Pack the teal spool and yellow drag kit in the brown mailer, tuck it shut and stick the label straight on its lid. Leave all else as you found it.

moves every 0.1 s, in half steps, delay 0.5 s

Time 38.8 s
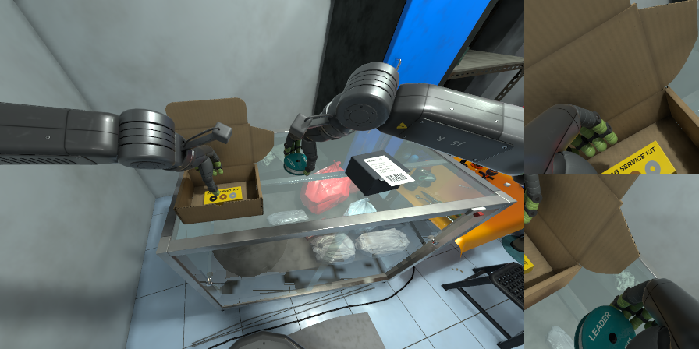C544 R521575337500600500452500588062t515513624i520594627m504587625r488587622l472589609e603539280 L467582330519598501514498401060t515491625i522416626m504416626r488415622l472413609e391515274 E508532

R466498494502492500500e479494513 L464484492501500486500
R464498496502492500500 L462484492501500486500
R466498498502492500500 L460486492503500486500
R466498496500490502500 L457486490503500486500
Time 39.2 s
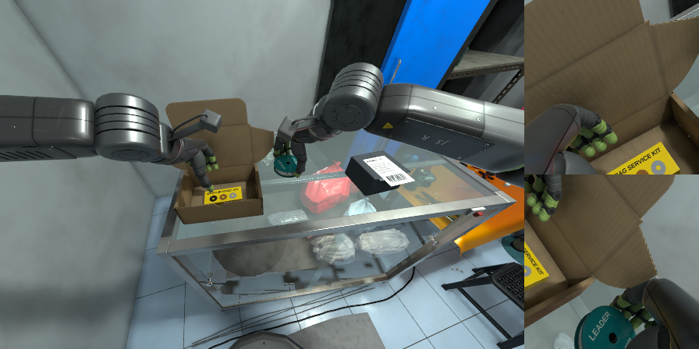C544 R514575336500600500446500584062t515513624i520594627m504587625r488587622l472589609e599539282 L465577329522598501514498401060t515491625i522416626m504416626r488415622l472413609e388515270 E508532

R468498496500490502500 L455488488501500486500
R468496496502490500500 L453488490501500486500
R466498496502492500500 L451488490501500486500
R466500494502492500500 L452488492501500486500
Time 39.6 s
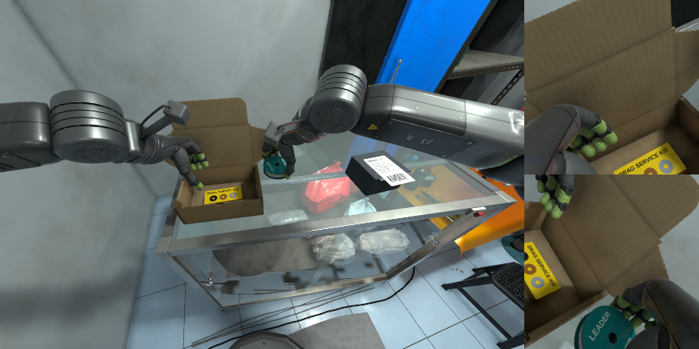C544 R507575334500600501441499581062t515513624i520594627m504587625r488587622l472589609e595538285 L459574327531595502513498401060t515491625i522416626m504416626r488415622l472413609e378523262 E508532

R468500494502490500500 L454490492501500486500
R470498495502490500500 L456494492501500488500
R470498495502490500500 L459496490501500488500
R468498496502492500500 L463496490501500486500
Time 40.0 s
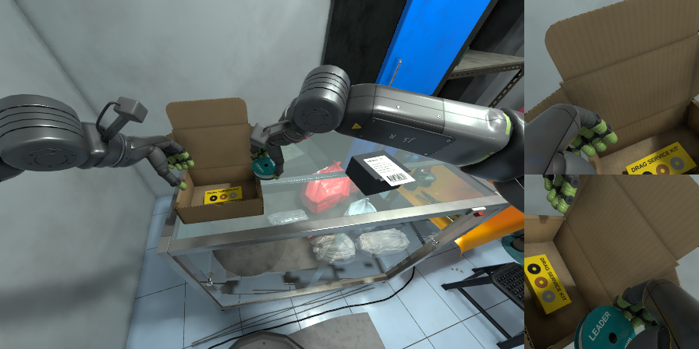C544 R500575334500600502436499577062t515513624i520594627m504587625r488587622l472589609e590539287 L451571325541591504513499401060t515491625i522416626m504416626r488415622l472413609e370536252 E508532

R470498493502492500500 L468496492501500484500e494554466
R470498493500490502500 L470498493501500484500
R472498495500490502500 L470500495501500486500
R472500495502490500500 L470502495501500486500
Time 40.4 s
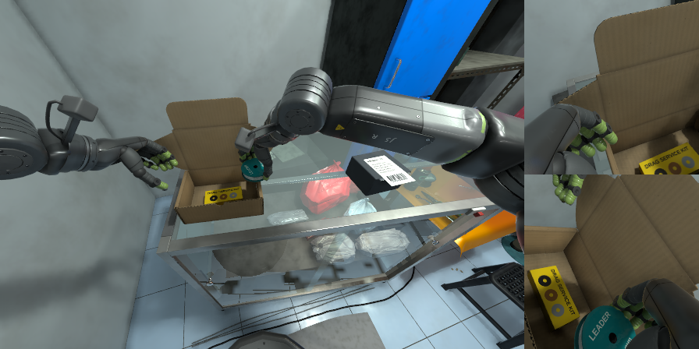C544 R493575333500600503431498572062t515513624i520594627m504587625r488587622l472589609e584539290 L440570323550586506513499401060t515491625i522416626m504416626r488415622l472413609e365554241 E508532

R472500497502492500500 L470502497501500484500
R472500497502492500500 L470502497501500484500
R476500497502492500500 L468502500501500484500
R478500495502490500500 L468502500501500484500
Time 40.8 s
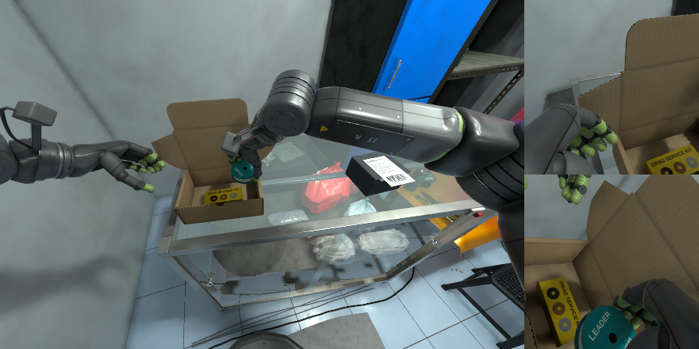C543 R488574334500600504428498570062t515513624i520594627m504587625r488587622l472589609e581537291 L435568326558581506511499401060t515491625i522416626m504416626r488415622l472413609e363561242 E508532

R480500497502490500500 L470504502501500484500
R480502499502492500500 L472504502501498484500
R482504499500494500500 L474504504501498486500
R482508501500496500500 L476504506501500484500
